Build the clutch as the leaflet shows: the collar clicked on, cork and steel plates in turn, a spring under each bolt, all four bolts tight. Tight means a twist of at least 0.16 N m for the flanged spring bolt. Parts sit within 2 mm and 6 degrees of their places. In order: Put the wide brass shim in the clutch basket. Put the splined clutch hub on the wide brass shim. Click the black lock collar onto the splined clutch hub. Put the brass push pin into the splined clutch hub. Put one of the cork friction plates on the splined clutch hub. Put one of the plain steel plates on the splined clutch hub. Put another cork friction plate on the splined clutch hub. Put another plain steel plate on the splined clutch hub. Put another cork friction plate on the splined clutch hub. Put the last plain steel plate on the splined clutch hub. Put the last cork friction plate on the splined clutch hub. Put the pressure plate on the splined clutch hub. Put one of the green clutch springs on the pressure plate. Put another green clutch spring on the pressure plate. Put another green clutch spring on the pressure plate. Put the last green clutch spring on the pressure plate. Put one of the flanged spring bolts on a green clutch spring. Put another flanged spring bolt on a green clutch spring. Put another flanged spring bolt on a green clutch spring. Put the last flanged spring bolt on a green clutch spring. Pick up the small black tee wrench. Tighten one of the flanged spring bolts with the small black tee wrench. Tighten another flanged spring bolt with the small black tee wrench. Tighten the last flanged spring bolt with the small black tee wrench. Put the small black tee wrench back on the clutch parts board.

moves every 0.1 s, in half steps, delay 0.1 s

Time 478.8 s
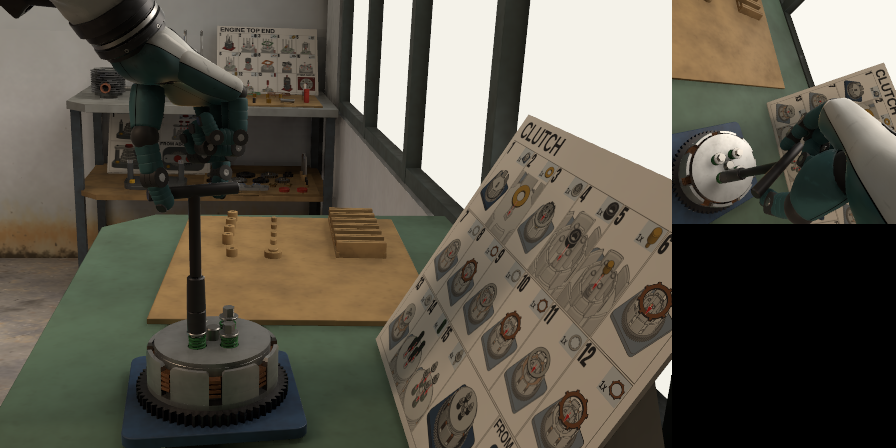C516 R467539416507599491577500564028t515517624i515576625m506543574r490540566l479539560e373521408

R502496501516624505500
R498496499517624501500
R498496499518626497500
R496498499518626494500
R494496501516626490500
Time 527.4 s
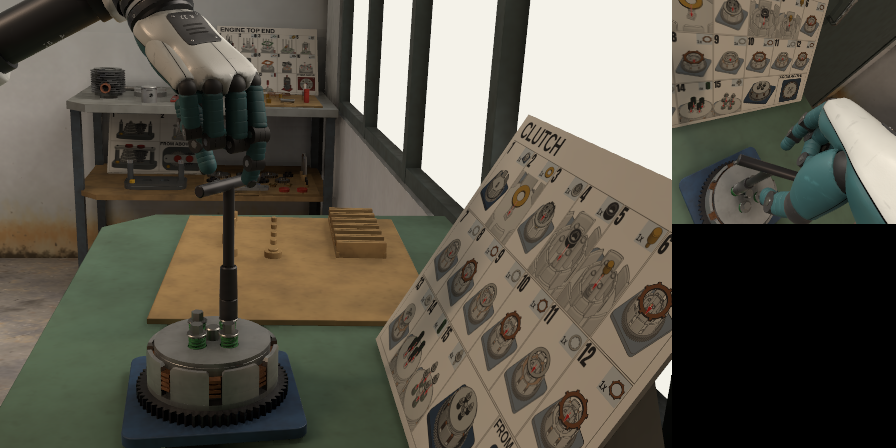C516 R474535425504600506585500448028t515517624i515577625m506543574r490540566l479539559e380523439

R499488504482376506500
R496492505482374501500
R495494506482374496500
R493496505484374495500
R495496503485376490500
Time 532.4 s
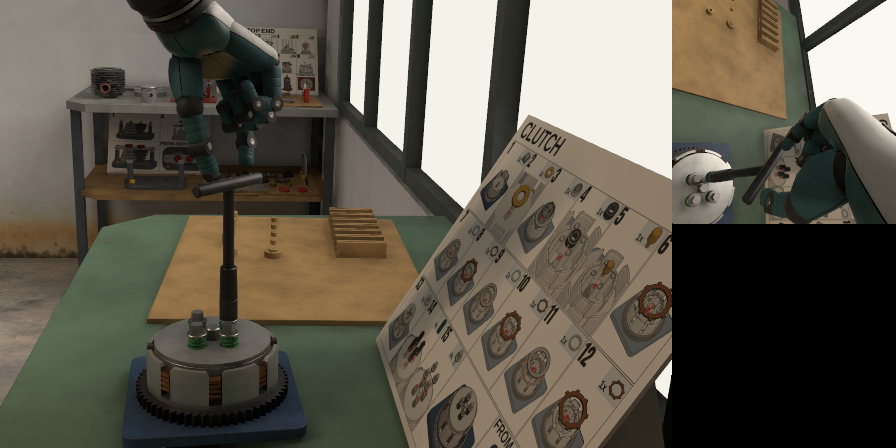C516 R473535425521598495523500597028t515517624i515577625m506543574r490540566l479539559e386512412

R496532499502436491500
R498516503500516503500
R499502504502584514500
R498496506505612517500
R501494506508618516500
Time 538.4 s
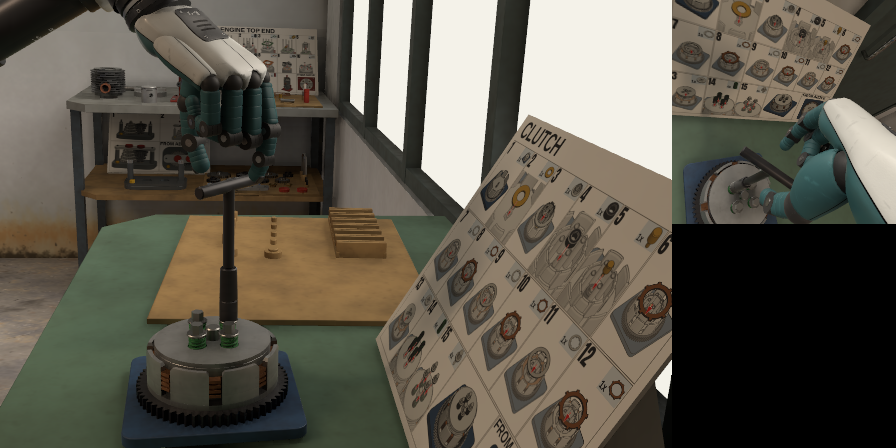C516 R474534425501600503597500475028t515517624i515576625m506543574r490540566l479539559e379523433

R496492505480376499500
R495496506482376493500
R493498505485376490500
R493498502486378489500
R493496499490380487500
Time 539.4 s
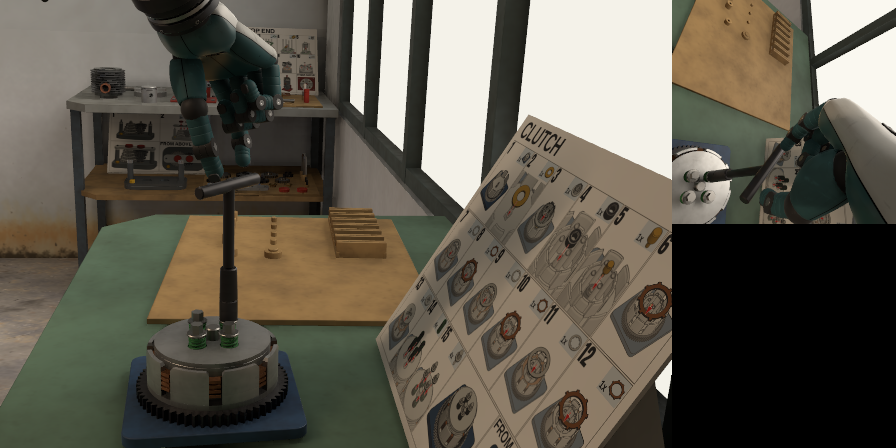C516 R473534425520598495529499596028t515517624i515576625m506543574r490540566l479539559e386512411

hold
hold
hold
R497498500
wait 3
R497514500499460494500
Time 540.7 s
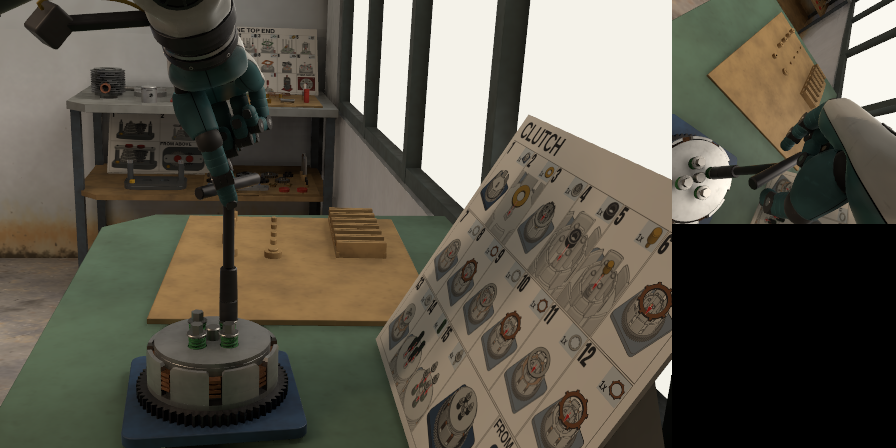C516 R473540425527596505485499599028t515517624i515576625m506543574r490540566l479539559e391507412

hold
hold
hold
R499496502500502500500
R499496502499510502500
R500496503499544507500
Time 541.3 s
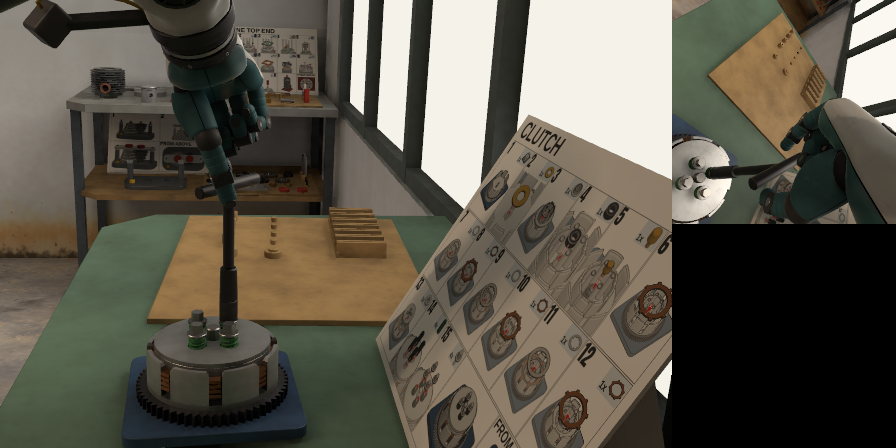C516 R473540425527596504486499599028t515517624i515576625m506543574r490540566l479539559e391508412

R502494504500580513500
R501494506503602515500
R501494506506608515500
R502496504509610515500
R503496502510606510500
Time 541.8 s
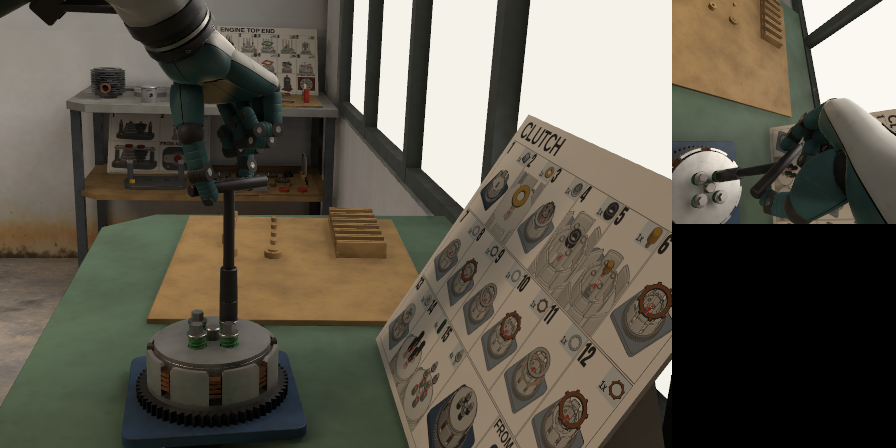C516 R473539424512599491559500581028t515517624i515576625m506543574r490540566l479539559e381518415

R502496501509590507500
R499496502509572505500
R500498500508560503500
R500496500508556503500
R499496502504536501500
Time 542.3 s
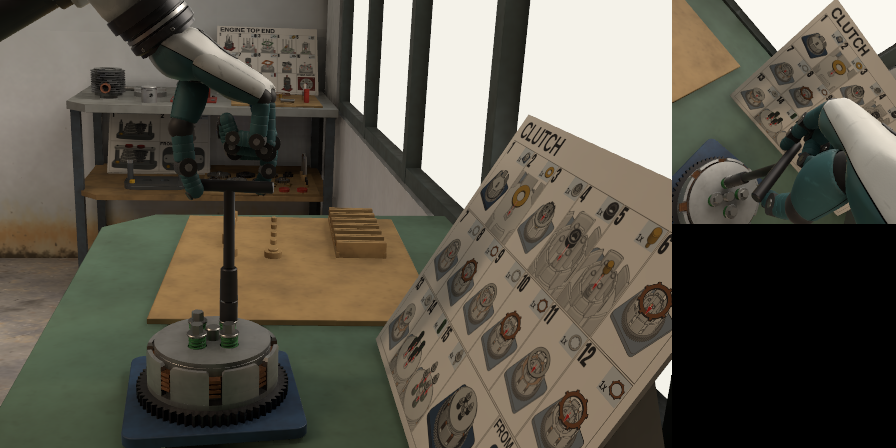C516 R474539425501600496597500524029t512516624i515576625m506543574r490540566l479539559e378523425

Rt504502500i499500500
Rt505502500
R497496500499502502500t506502500
Rt507503500
Rt508503500i499500500
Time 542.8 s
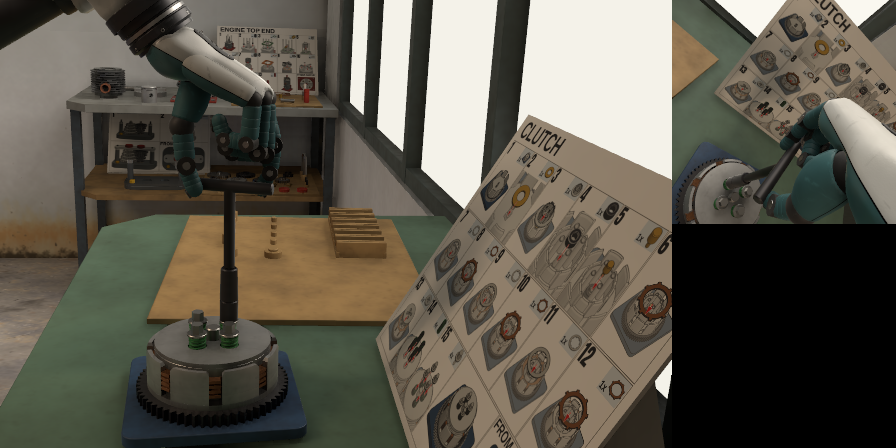C516 R474539424500600497599500514029t512516624i516577626m506543574r490540566l479539559e378523426

R499496502498486499500t508489500i499514499
R497494500494458498500t509474500i499529498
R498494499494450498500t507470498i499530497
R500494497502466501500t500479497i500518497
R500496500508510503500t496495499i501501500
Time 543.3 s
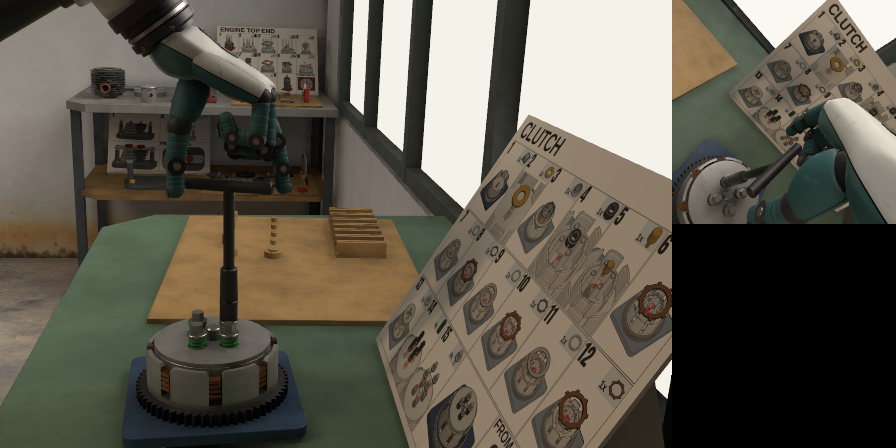C516 R474539424502600495592500538069t521491624i514606623m506543574r490540566l479539559e379521420

R500496500509564502500t495502501i501496502
R498496503507584501500t496504501
R496494505503566500500i500498501
R498496503498536499500
hold
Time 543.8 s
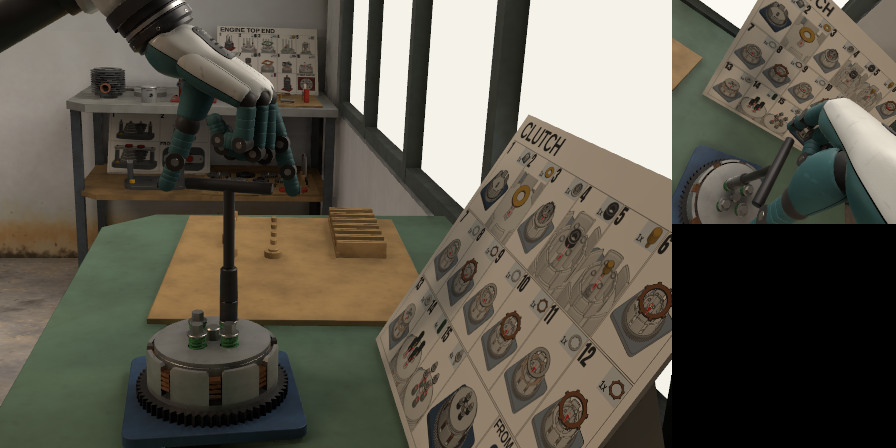C516 R474539424500600500600500494068t515490624i515603624m506543574r490540566l479539559e378524430

hold
R497496500500500500500
hold
hold
R495496503500502500500
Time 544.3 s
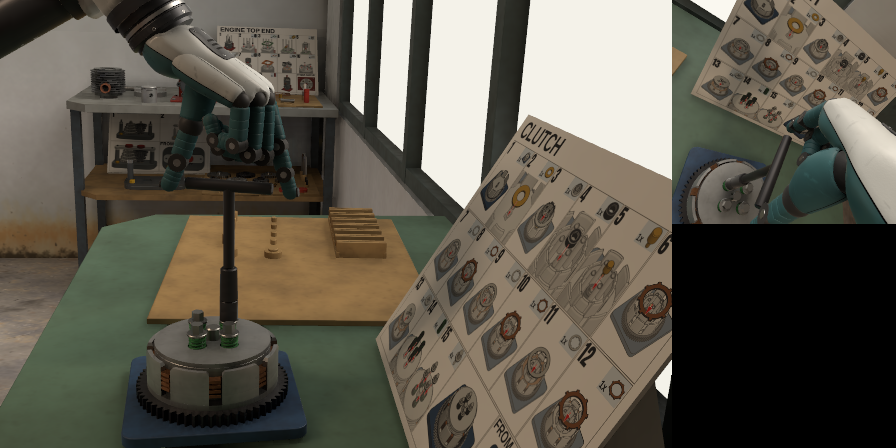C516 R474539424500600500600500490066t515491624i515602625m506543574r490540566l479539559e378524430

R495496503503504500500
R495496503503504500500
hold
R499496502
hold
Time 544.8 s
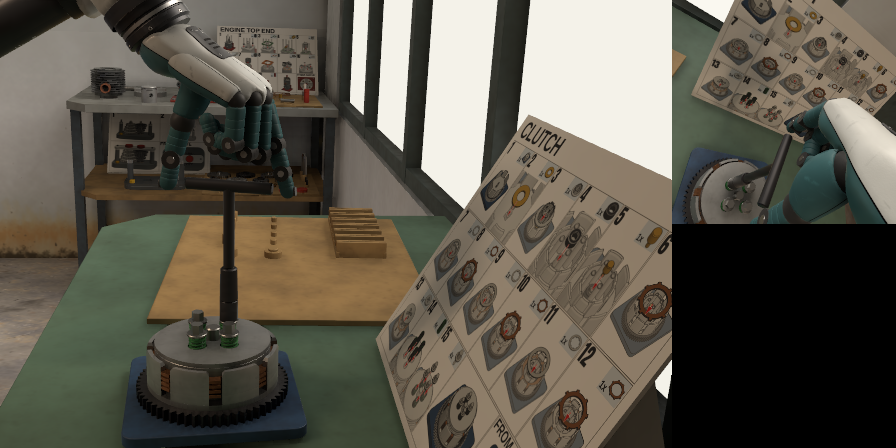C516 R474539424500600501599500488066t515491624i515602625m506543574r490540566l479539559e378524430

hold
hold
Rt500507500i500496500
Ri500496500
Rt500507500i500497500
Rt500506500i500501499
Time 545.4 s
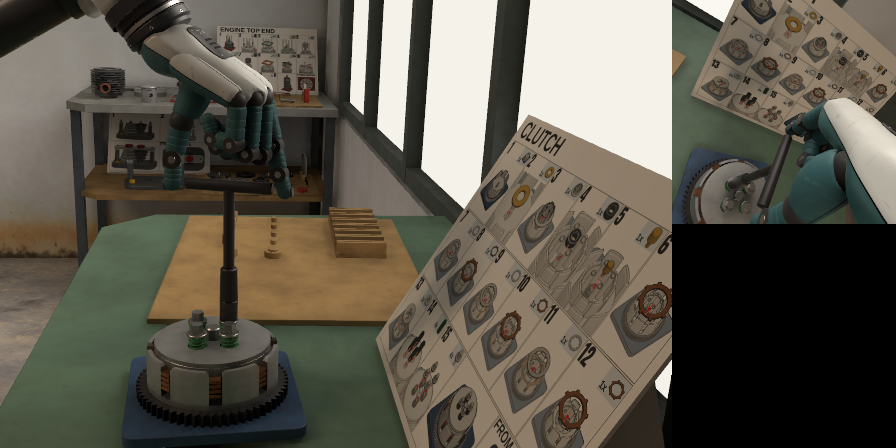C516 R474539424500600501599500488057t515497624i515595627m506543574r490540566l479539559e378524430

Rt500507500i500507498
Rt500506501i500504499
Rt500510501i500496501m500500498r500500498l500501498
Rt501514501i500486502m500500497r500500497l501500497
Ri500485502m500500497l501500497
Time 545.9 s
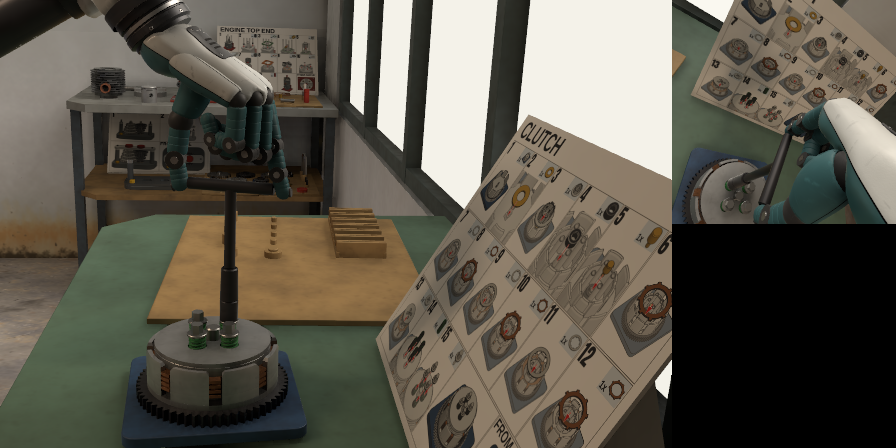C516 R474539424500600501599500488052t515503624i515596627m506543573r491540565l479539558e378524430

Rt501515500m500500497r500500497l501501497
Rm500500497r500500497l501500498
Rt500516500m500500497l500500498
Rm500500497r500500497l500500498
Rm500500497l500500498
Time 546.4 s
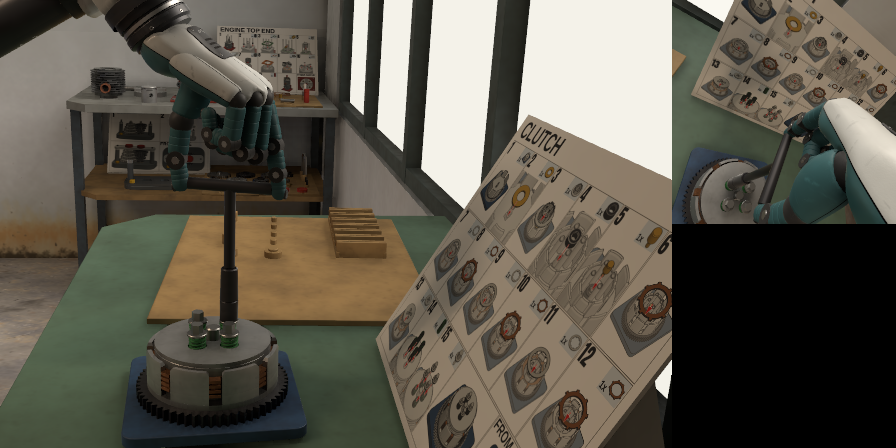C516 R474539424500600501599501488051t515503624i515593627m506543568r491540561l479539554e378524430

R498492503
R498484503m500500497r499501498l500501498
R499476502
R497470500
R496466502m500501498r500501498l500501499
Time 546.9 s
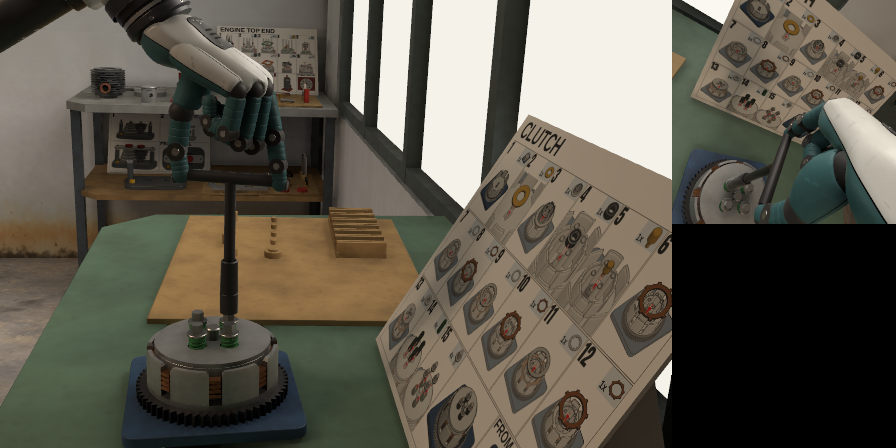C516 R474535424500600501599500488051t514503624i515594627m506543564r490541558l479541552e379523430

R498462503
R498466503
R499478502
Rt501515500m500501500r500502499
hold
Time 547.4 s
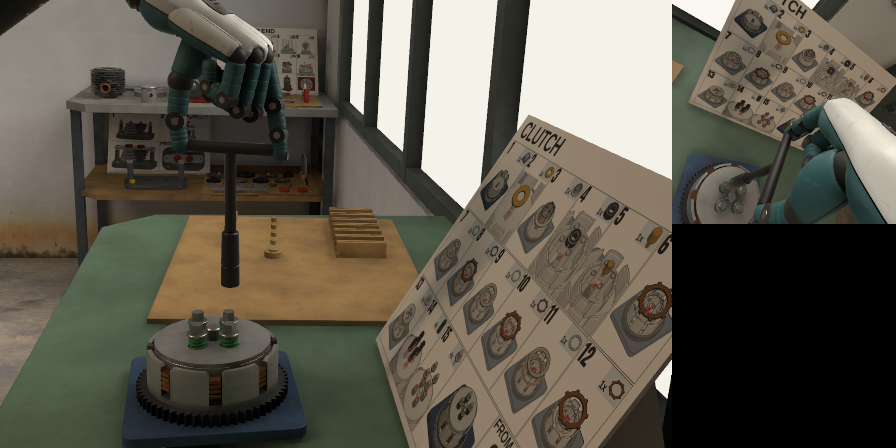C516 R474530424500600501599500488051t514503624i515594627m506545562r490542556l478541551e381521430

hold
B500500502
B501501510
B502503521
B503505532
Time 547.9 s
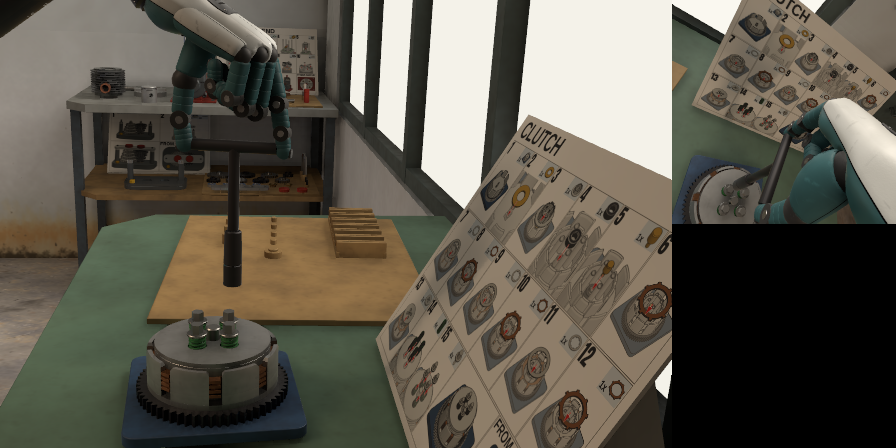C516 R476530429500600501600500491052t514503624i515594627m506545563r490543556l478541551e383521433

B505506542
B506507551
B506509560
B506510567
B507510572
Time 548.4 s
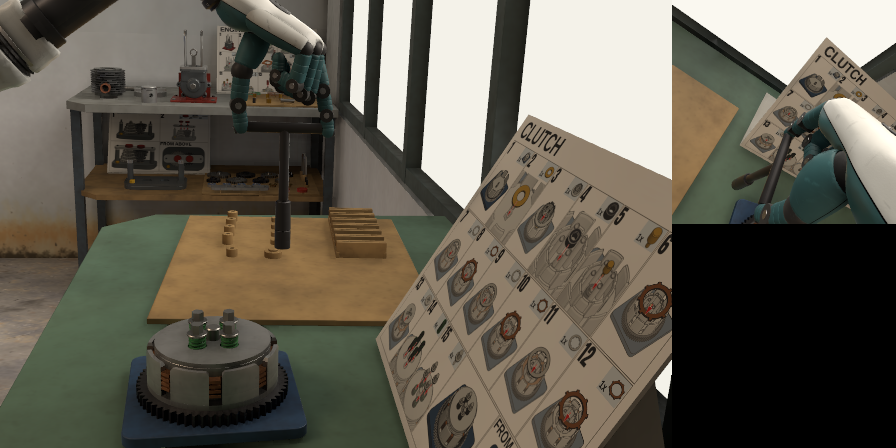C516 R486530465499600501599500511052t514503624i515594627m506545563r490543556l478541551e394521450

B508511576
B508512580
B508512580
B508512580
B507511578
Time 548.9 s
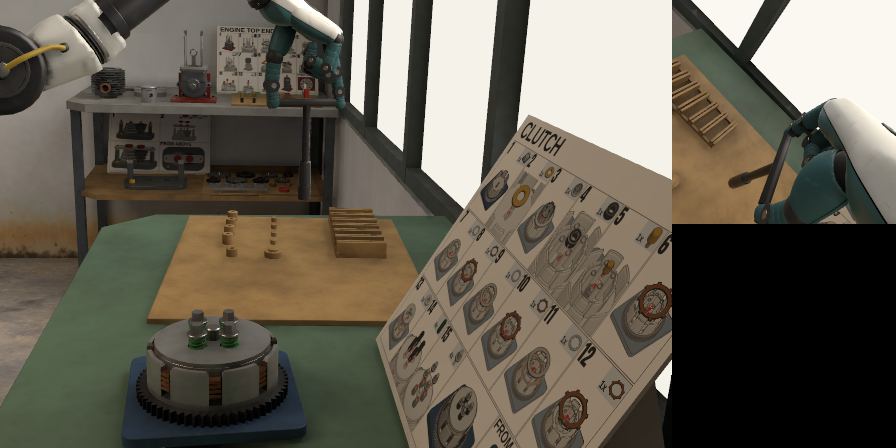C516 R486530519499600501592500539052t514503624i515594627m506545563r490543556l478541551e403521479

B507511575
B507510569
R496496499 B506509562
B505508554
B505506545
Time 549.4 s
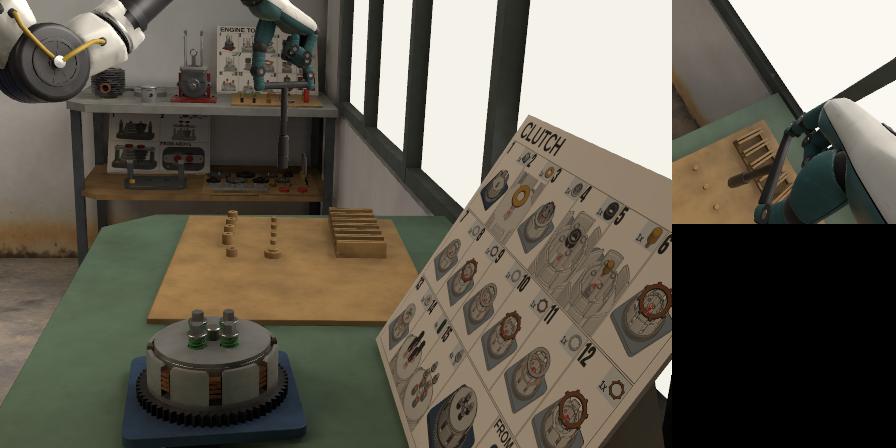C516 R474530564499600501580500560052t514503624i515594627m506545563r490543556l478541551e403521504

B504505536
B503504526
B501502514
hold
hold
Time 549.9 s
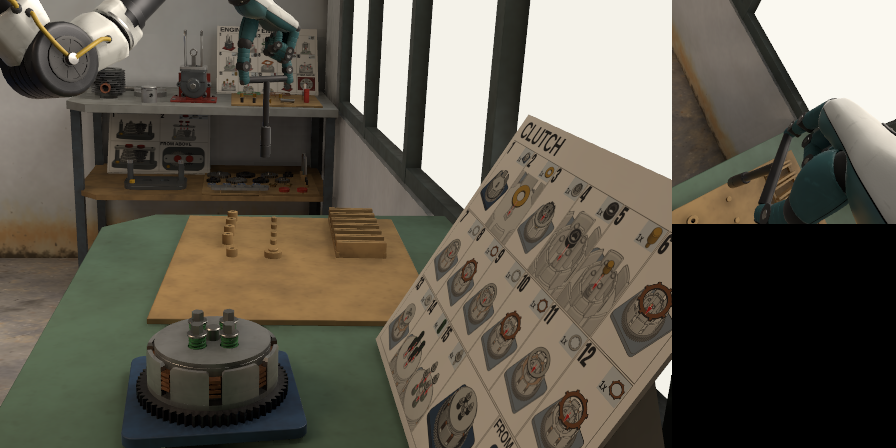C516 R468530578499600501574500567052t514503624i515594627m506545563r490543556l478541551e402521512

hold
hold
hold
R503502500497494500500
R509510495494486501500
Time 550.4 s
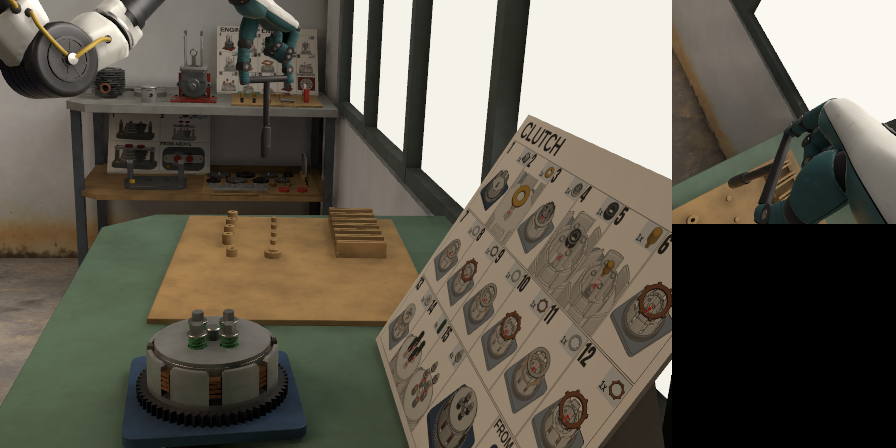C516 R468530577499600500574501568052t514503624i515594627m506545563r490543556l478541551e403521512

R520516488494476501500
R528518484497470500500
R536518477498466499500
R538516474500464500500
R542516470502462501500
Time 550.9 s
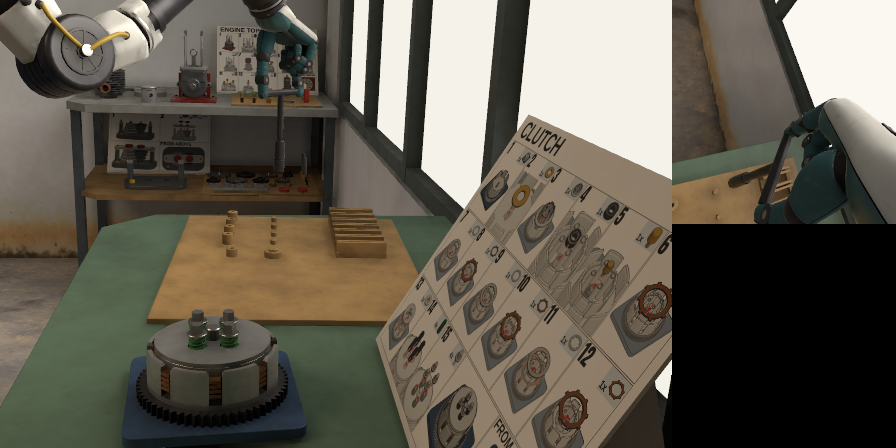C516 R477536573499600496553504585052t514503624i515594627m506545563r490543556l478541551e412518503

R542514470502464501500
R543514468503464500500
R542512467502464501500
R537512466502464501500
R535512466503464500500
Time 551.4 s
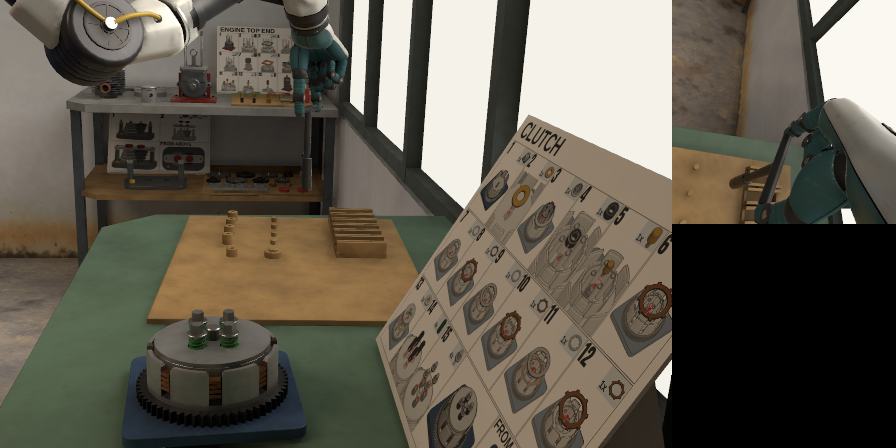C516 R488541564499600497523503597052t514503624i515594627m506545563r490543556l478541551e424511495

R528512468504464498500
R522514472504468498500
R516516477503474500500
R511522483503480500500
R505526491
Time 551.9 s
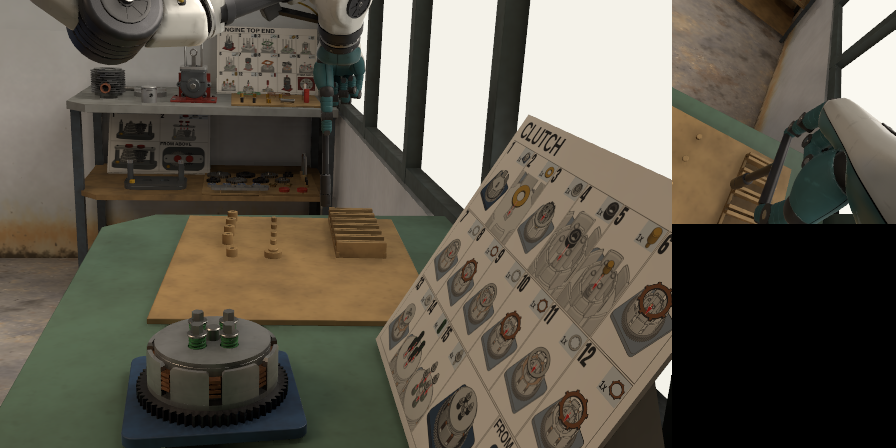C516 R494546558500600500497500600052t514503624i515594627m506545563r490543556l478541551e429504494

R498528496501496498500
R496516499
hold
hold
hold
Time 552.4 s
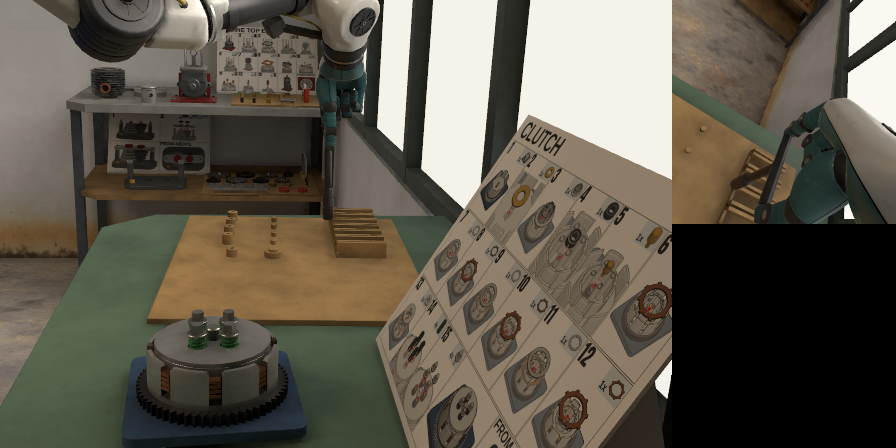C516 R494551558500600500495500600052t514503624i515594627m506545563r490543556l478541551e429505495

R493508499t501513500i500489501
R488518498499498502500t501511500i500492501
R486524499t501509500i500493501
R487520500t501508500i501495501
R491522498t500506500
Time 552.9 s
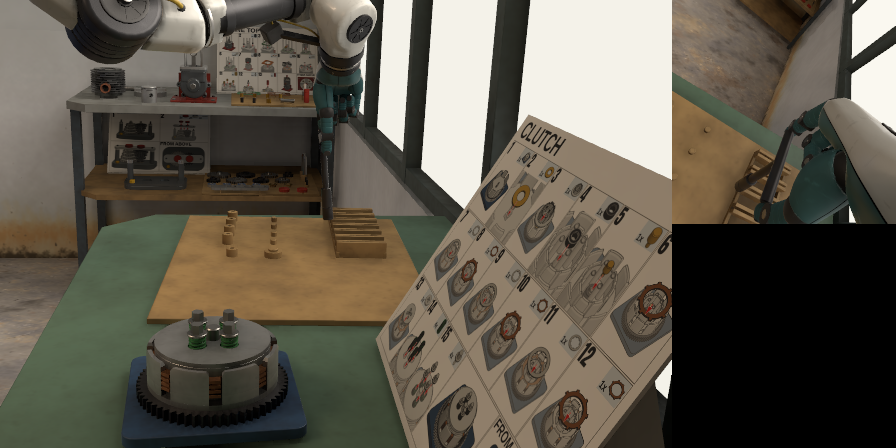C516 R493554558500600500494500600044t515508624i515590627m506545563r490543556l478541551e428506495

R493512499t500506500i500497499
R486502499t500505500
R496492499t499504500i499506498m500498512r500497510l501498509
Rt500503500i500503499
Rt500503500i500501499l500498507
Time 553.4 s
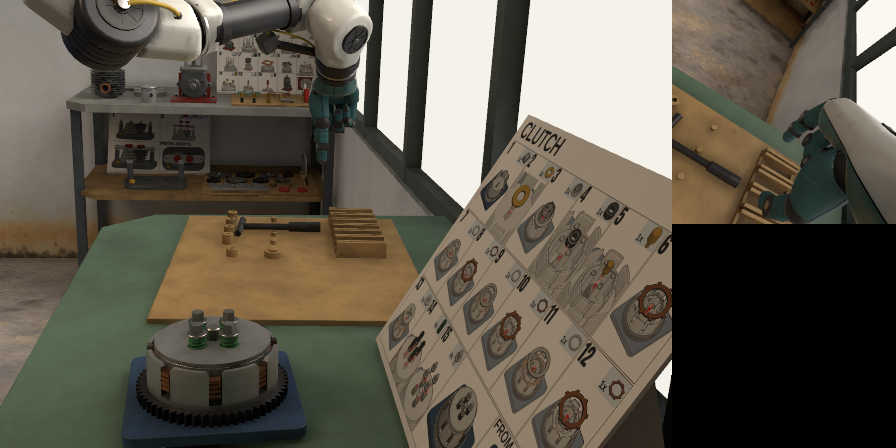C516 R492556558500600500494500600038t515514624i515591626m506543571r490540563l479539557e428507495

hold
Rt500503500i500497500
Rt500503500i500496500
Ri500496500
Rt500502500i500497500
Rt500502500i500496500
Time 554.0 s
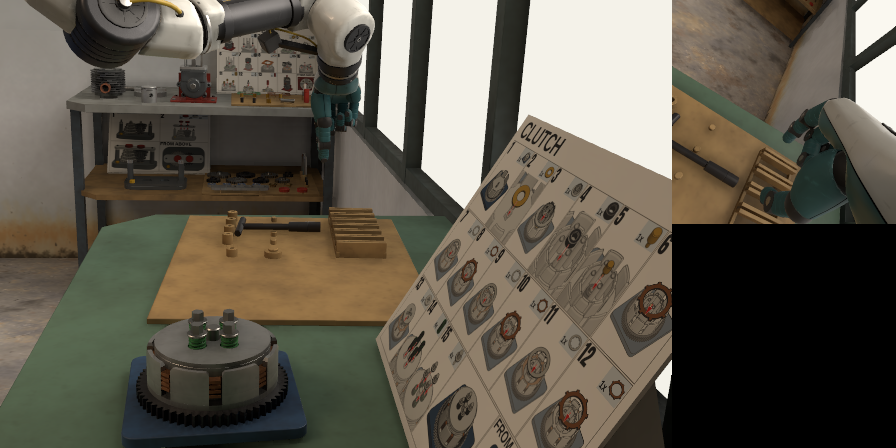C516 R492556558499600500494500600030t515519624i515585626m506543574r490540566l478539559e428507495

Rt500502500i500496500
Rt500503500i500496500
Rt500503500i500496500
Rt500503500i500495500
Rt500503500i500495500
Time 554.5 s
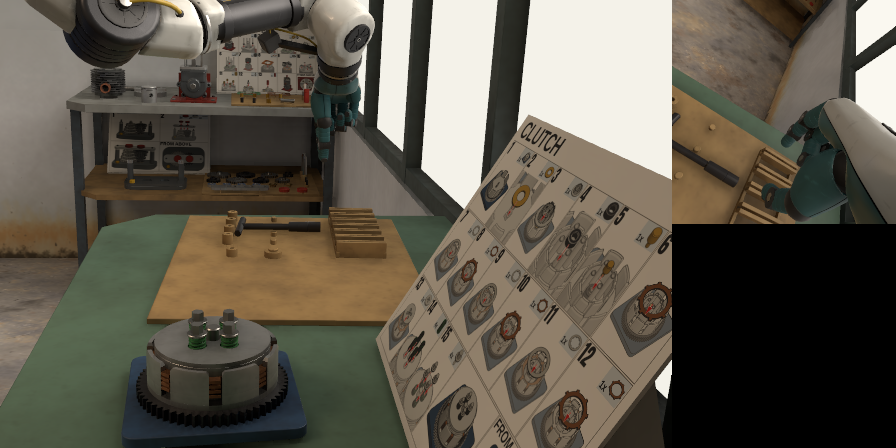C516 R492556558499600500494500600024t515523624i515579626m506543574r490540566l478539559e428507495

Rt500503500i500495500
Rt500504500i500494500
Rt500504500i500494500
Rt500504500i500494500
Rt500504500i500494500
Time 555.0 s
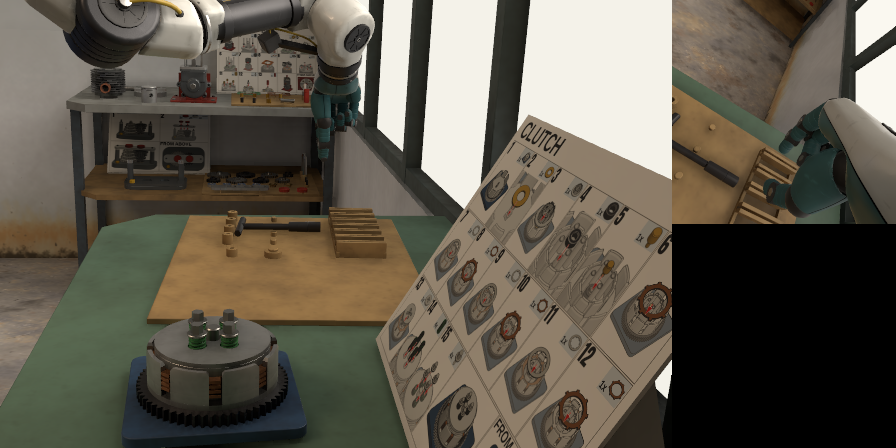C516 R492556558499600500494500600014t515528625i515571626m506543574r490540566l478539559e428507495

Rt500504500i500494500
Rt500504500i500494500
Rt499504500i500494500
Rt499504500i500493500
Rt500505500i501493500
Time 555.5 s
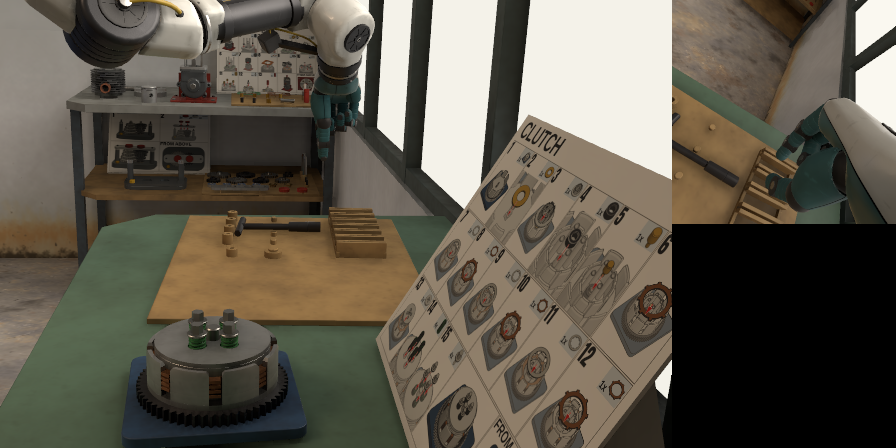C516 R492556558499600500494500600004t515533625i515562626m506543574r490540566l478539559e428507495

Rt500505500i501493500
Rt500505500i501493500
R496494499t500494500i500502500
R486484499t500481500i499519499
R476470499t500469500i499531499
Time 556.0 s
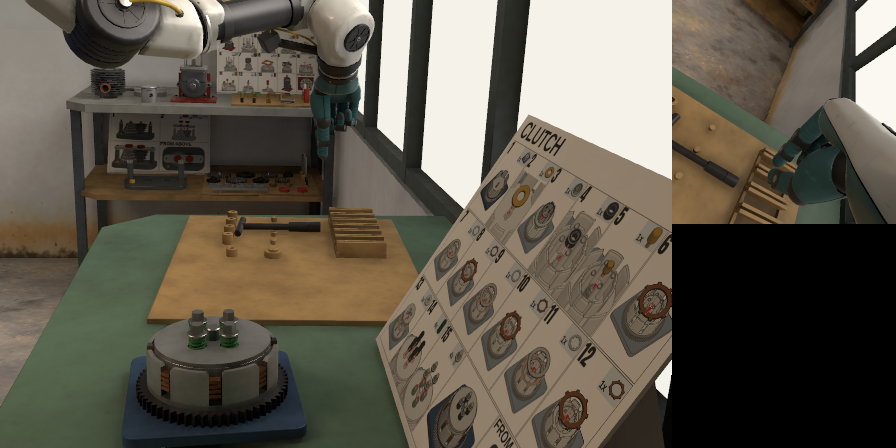C516 R492555558499600500494500600004t515532625i516559627m506543574r490540566l478539559e427507494

R464458497t500463500i499540498
R458450498t500470499i500532498
R458450498i500518498
R462454500t500492499
R467464499
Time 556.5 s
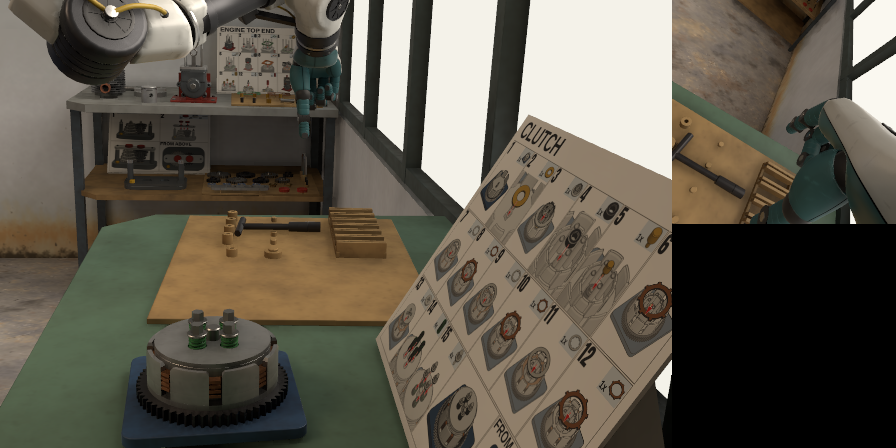C516 R483544558500600500494500600065t515492624i515602625m506543574r490540566l478539559e426511486

R476472499
R486484499
hold
hold
hold
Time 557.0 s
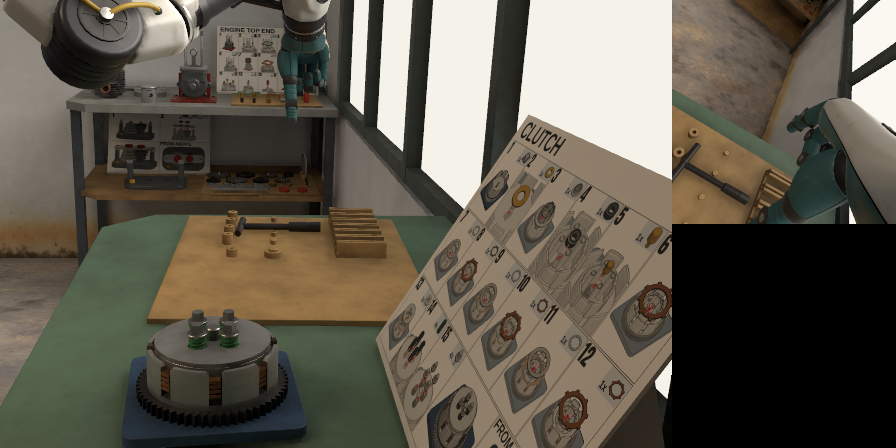C516 R480541557500600500494500600066t515491624i515602625m506543574r490540566l478539559e425511483

hold
hold
hold
hold
hold
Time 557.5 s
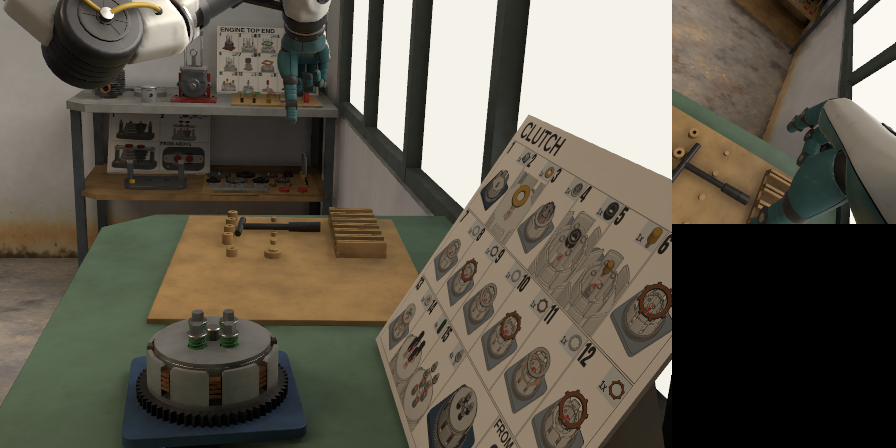C516 R480541558499600500494500600066t515491624i515602625m506543574r490540566l478539559e425511484

done
